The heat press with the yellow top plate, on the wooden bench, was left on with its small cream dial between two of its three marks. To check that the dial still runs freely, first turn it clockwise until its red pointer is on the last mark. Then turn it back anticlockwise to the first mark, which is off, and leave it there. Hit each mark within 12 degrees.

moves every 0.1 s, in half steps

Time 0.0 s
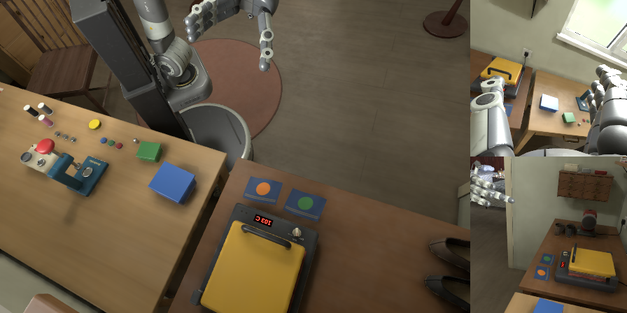C561 R479602372454521414413470539152t500408676i530590678m500590678r470590678e413577458

R500502504
hold
hold
R500500504e531492484
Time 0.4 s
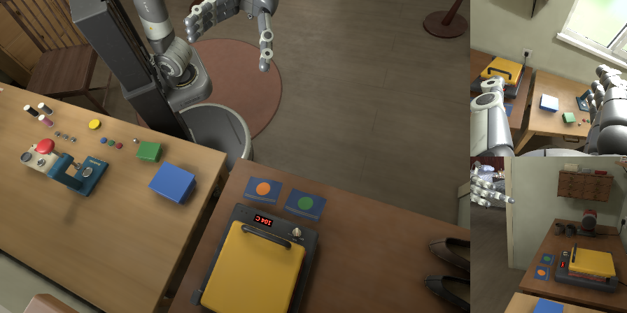C561 R479602372454521414413470539152t500408676i530590678m500590678r470590678e413577458

Re531486484
R500502504e531482484
Re533480484
Re533478484
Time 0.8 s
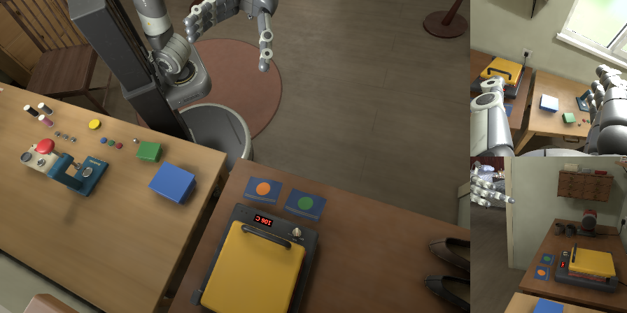C561 R479602372454521414413470539152t500408676i530590678m500590678r470590678e413573458

Re534474482
Re535470480
Re535468480
Re538466479
